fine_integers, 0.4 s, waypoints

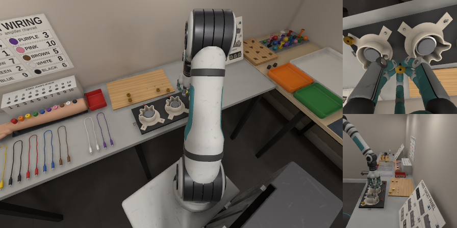R 501 -342 103, 9 -5 -99, 97 24 8, 19, tips 0 -16 146, 17 -6 147, 11 15 147, -11 14 147, -16 -5 146. Base. Head -37 54. Camera 1 141 816, 47 -36 -81, -60 -80 0
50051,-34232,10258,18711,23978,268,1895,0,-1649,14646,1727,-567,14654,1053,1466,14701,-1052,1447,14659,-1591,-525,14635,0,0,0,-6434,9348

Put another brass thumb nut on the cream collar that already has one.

42751,-35633,9258,19401,23074,518,364,0,-880,14267,746,-73,14145,332,427,14038,-176,542,13962,-584,-328,14111,3,-4,-1,-6405,9331
